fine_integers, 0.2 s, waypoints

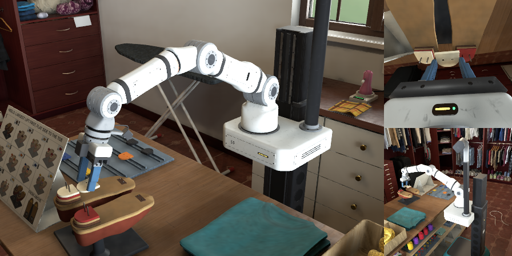R 852 51 215, 33 -6 -94, 8 100 -3, 52. Base. Camera 1305 980 806, -61 -68 -41, -74 68 -2
85241,5057,21505,1080,28007,-631,5184,0,0,0

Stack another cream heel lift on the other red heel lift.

88088,8818,21146,1415,27299,-507,4210,0,-2,-1
